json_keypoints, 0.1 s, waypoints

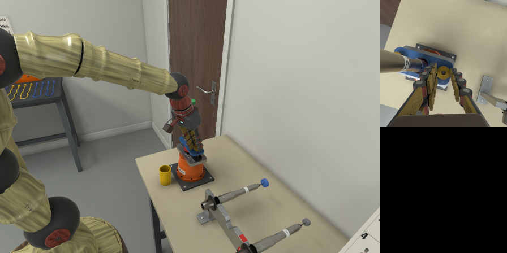R 530 60 1016, 34 6 -94, 21 -98 1, 26. Camera 130 -501 1506, 47 72 -51, 84 -54 2
{"arm": {"points": [489.3, 52.2, 1128.8, 525.3, 82.1, 1016.0, 535.0, 37.2, 1016.5]}}

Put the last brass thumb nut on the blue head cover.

{"arm": {"points": [490.4, 74.6, 1128.3, 534.8, 80.0, 1015.4, 524.7, 45.5, 1015.6]}}
